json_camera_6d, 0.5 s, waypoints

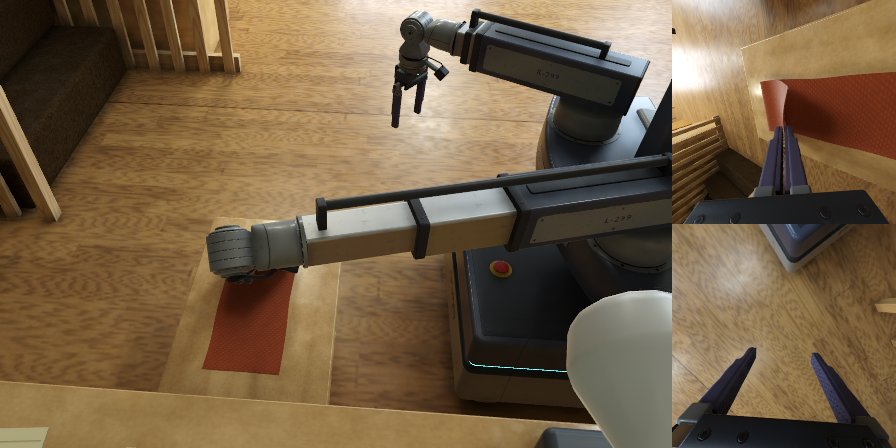R 182 -279 1435, -1 71 71, -70 50 -51, 80. L -154 69 1016, -3 13 99, -7 99 -13, 2. Camera 1186, 0 -71 -71
{"right": {"position": [0.182, -0.279, 1.435], "rotation": [0.714, 0.499, -0.490, -0.700, 0.500, -0.511], "gripper": 0.080}, "left": {"position": [-0.154, 0.069, 1.016], "rotation": [0.997, 0.071, 0.018, -0.068, 0.989, -0.130], "gripper": 0.002}}

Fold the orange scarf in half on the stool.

{"right": {"position": [0.182, -0.279, 1.435], "rotation": [0.714, 0.500, -0.490, -0.700, 0.500, -0.511], "gripper": 0.080}, "left": {"position": [-0.162, 0.133, 0.950], "rotation": [0.997, 0.070, 0.017, -0.068, 0.990, -0.122], "gripper": 0.000}}
